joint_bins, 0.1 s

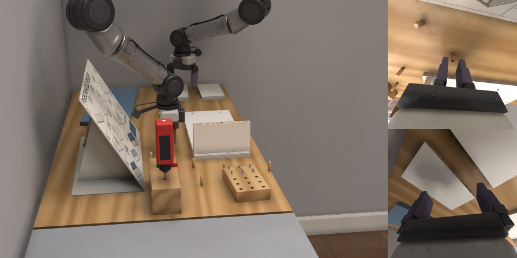R joints -3 8 -16 77 8 -72 93, 340 -208 842, 0 0 -100, -98 -21 0, 94. L joints 3 45 -104 94 -9 -49 -28, -18 261 825, 0 0 -100, 72 -69 0, 20. Torso joints 741. Base. Camera -1131 1452 1477, 61 -71 -36, -76 -65 -1

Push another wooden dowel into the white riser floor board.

128 128 128 128 128 128 128 255 128 126 128 124 128 130 128 54 128 128 128 128
